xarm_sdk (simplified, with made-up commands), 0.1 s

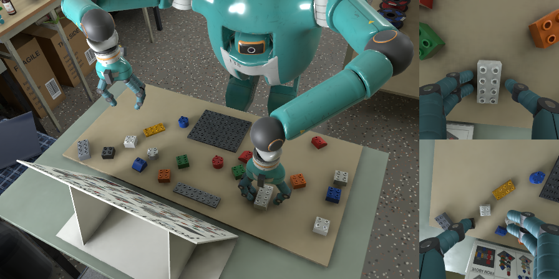R 508 -234 158, 0 0 -100, -27 96 0, 54, tips 0 -36 146, 12 35 146, -12 35 146. L 592 193 26, 0 0 -100, 0 100 0, 48, tips 0 33 146, 12 -32 147, -12 -32 147. Base. Camera 1056 305 784, -59 -31 -75, -38 92 -8
right.set_servo_cartesian([508.4, -233.8, 158.4, -179.9, -0.1, -164.3])
right.set_gripper_position(363)
right.move_thumb(0.0, -35.9, 145.7)
right.move_index(11.5, 35.0, 146.3)
right.move_middle(-11.5, 35.0, 146.3)
left.set_servo_cartesian([592.3, 192.7, 26.1, -180.0, -0.1, -179.9])
left.set_gripper_position(322)
left.move_thumb(0.0, 33.1, 145.6)
left.move_index(11.5, -31.8, 146.6)
left.move_middle(-11.5, -31.8, 146.6)
base.move(0.0, 0.0, 0.0)

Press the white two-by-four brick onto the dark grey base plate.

right.set_gripper_position(365)
right.move_thumb(0.0, -36.2, 145.8)
right.move_index(11.5, 35.4, 146.4)
right.move_middle(-11.5, 35.4, 146.4)
left.set_servo_cartesian([592.0, 193.7, 21.5, -180.0, -0.1, -179.9])
left.set_gripper_position(326)
left.move_thumb(0.0, 33.4, 145.7)
left.move_index(11.5, -32.1, 146.6)
left.move_middle(-11.5, -32.1, 146.6)
base.move(-0.2, -0.1, 0.0)
